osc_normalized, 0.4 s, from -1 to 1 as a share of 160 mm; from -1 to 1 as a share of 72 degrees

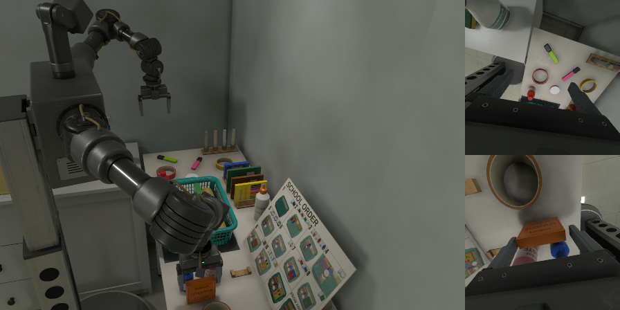R 305 -440 927, 0 0 -100, -99 12 0, 102. L 401 380 1122, 0 0 -100, 100 -10 0, 110. Base. Camera 37 -1157 1820, 38 77 -51, 91 -42 4

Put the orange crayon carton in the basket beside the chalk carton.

[0.000, 0.000, 0.000, 0.000, 0.000, 0.000, -0.38, 0.000, 0.000, 0.000, 0.000, 0.000, 0.000, -1.00, 0.000, 0.000, 0.000]
